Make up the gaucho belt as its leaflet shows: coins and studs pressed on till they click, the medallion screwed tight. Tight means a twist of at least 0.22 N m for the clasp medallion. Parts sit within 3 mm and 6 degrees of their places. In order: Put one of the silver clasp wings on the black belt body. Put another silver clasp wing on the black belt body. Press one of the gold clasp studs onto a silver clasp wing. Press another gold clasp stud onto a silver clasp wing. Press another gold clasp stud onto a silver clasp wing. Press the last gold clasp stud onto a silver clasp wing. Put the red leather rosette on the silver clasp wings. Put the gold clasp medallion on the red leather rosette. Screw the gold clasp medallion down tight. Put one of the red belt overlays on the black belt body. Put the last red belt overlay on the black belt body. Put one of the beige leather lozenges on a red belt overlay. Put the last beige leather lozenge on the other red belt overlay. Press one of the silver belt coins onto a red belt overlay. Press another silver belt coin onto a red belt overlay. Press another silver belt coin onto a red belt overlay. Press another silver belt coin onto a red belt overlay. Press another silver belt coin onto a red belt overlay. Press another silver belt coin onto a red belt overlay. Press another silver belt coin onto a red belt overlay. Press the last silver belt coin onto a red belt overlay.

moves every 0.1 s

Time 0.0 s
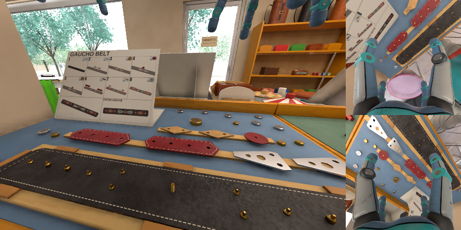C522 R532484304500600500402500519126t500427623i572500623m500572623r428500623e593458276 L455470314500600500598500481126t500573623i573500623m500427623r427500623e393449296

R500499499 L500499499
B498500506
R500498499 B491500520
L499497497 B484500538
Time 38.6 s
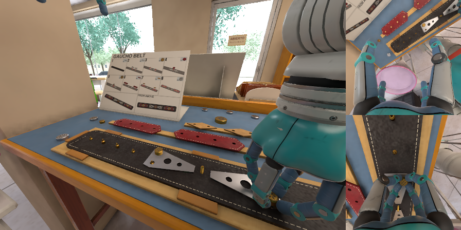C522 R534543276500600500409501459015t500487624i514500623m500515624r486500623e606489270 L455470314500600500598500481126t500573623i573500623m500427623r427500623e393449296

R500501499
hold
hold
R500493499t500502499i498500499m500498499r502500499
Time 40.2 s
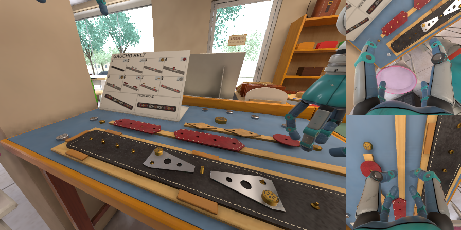C522 R571535298500600500409500459039t500473624i526500623m500526624r474500623e626479253 L455470314500600500598500481126t500573623i573500623m500427623r427500623e393449296

R545499527
R542499525
R537499522
R525502515
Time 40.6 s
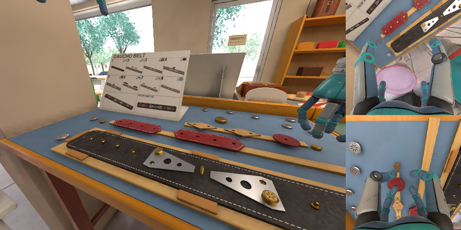C522 R588535309500600500409500459039t500473624i526500623m500526624r474500623e629478250 L455470314500600500598500481126t500573623i573500623m500427623r427500623e393449296

R513506507
R506506502
R503503500
hold
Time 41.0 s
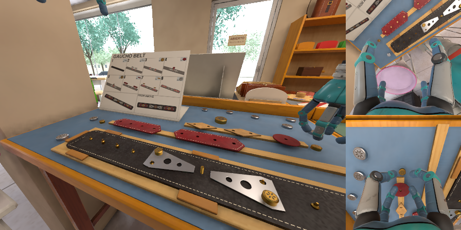C522 R591538310500600500409500459039t500473624i526500623m500526624r474500623e630480249 L455470314500600500598500481126t500573623i573500623m500427623r427500623e393449296

hold
hold
R502508500t500506500i495500500m500494500r505500500
R505517500
R504520500t500506500i495500500r505500500
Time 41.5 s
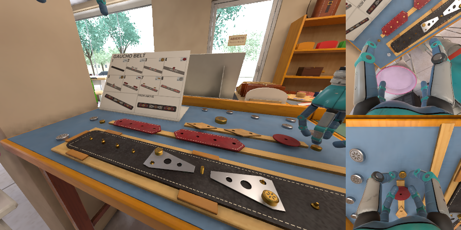C522 R591542310500600500409500459032t500477624i524500623m500523624r476500623e630482249 L455470314500600500598500481126t500573623i573500623m500427623r427500623e393449296

R501515500t500506500i495500500m500494500r506500500
R499509500t500506500i495500500m500494500r506500500
R500504499t500506500i495500500m500494500r505500500
R500502499t500506500i495500500m500494500r503500501
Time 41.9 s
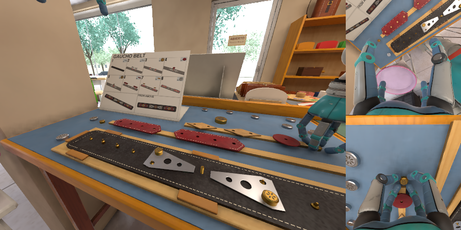C522 R592547311500600500409500459019t500484624i519500623m500517624r484500623e629484249 L455470314500600500598500481126t500573623i573500623m500427623r427500623e393449296

Rt500506500i495500500m500494500r504500501
Rt500503500i495500500m500498500r504500501
Rt500501499i494500500m500499499r503500500
Rt500505497i496500498m500493497r504500497
Rr504500497
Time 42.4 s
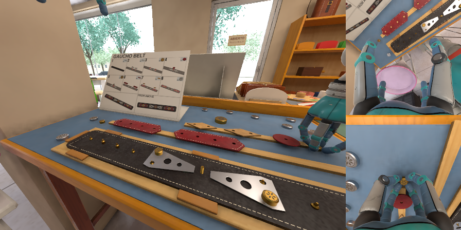C522 R592547311500600500409500459016t500486624i515500624m500516624r486500624e629484249 L455470314500600500598500481126t500573623i573500623m500427623r427500623e393449296

R499498499
R499492499
R500484499
R500476499e502487499
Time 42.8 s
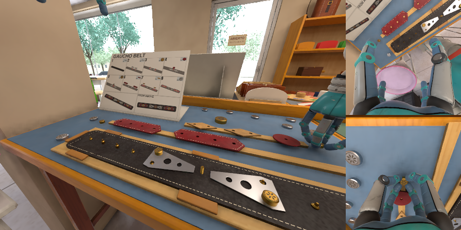C522 R592543310500600500409500459014t500487624i515500623m500515624r486500623e629483249 L455470314500600500598500481126t500573623i573500623m500427623r427500623e393449296

R497472498e502485499
R490476493e501488500
R482483489e500492501
R471492485
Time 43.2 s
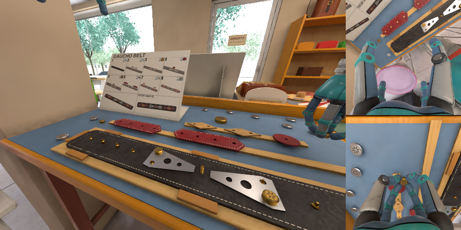C522 R588535308500600500409500459014t500487624i515500623m500515624r486500623e630478249 L455470314500600500598500481126t500573623i573500623m500427623r427500623e393449296

R461498482
R455500479
R452499477
R450499476
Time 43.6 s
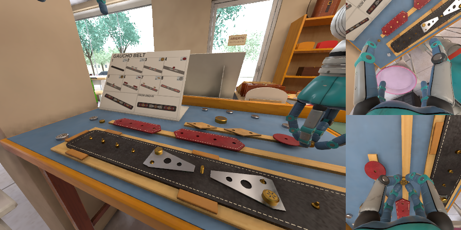C522 R567535298501600500409501459014t500487624i515500623m500515624r486500623e626479254 L455469314500600500598500481126t500573623i573500623m500427623r427500623e393449296

R449499475
R450499475
R451499474
R457498477
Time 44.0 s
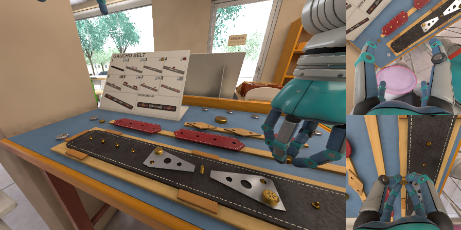C522 R546536287501600500409501459014t500487624i515500623m500515624r486500623e616483264 L455469314500600500598500481126t500573623i573500623m500427623r427500623e393449296

R465498481
R477503488500500501500
R487508493
R495509497
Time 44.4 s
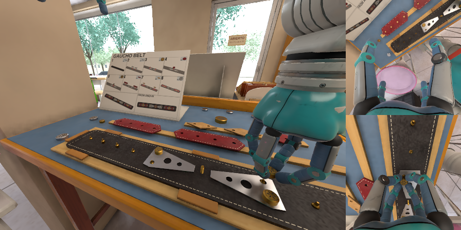C522 R537538283500600500409500459014t500487624i515500623m500515624r486500623e608485269 L455470314500600500598500481126t500573623i573500623m500427623r427500623e393449296

R498506499
R499503500
R499501500
hold
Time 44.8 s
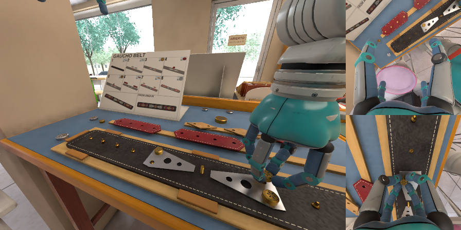C522 R537540283500600500409500459014t500487624i515500623m500515624r486500623e608487269 L455469314500600500598500481126t500573623i573500623m500427623r427500623e393449296

R500499499
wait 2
R500499499
R500500499
R500502499
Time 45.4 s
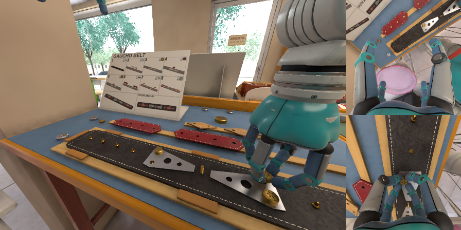C522 R537541283500600500409500459014t500487624i515500623m500515624r486500623e608487269 L455470314500600500598500481126t500573623i573500623m500427623r427500623e393449296

R499504499
R499505500
R500504499
R500502499
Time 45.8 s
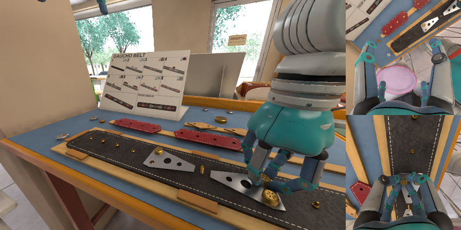C522 R537543283500600500409500459014t500487624i515500623m500515624r486500623e608489269 L455469314500600500598500481126t500573623i573500623m500427623r427500623e393449296

hold
hold
R499494499t500503499i497500499m500496498r503500499 L496509504500497500500t500496500i496500500m500504500r504500500e493499496
R499486499t500501500i499500500m500498500r501500500 L491520510500494500500t500488500i488500500m500512500r512500500e487501493
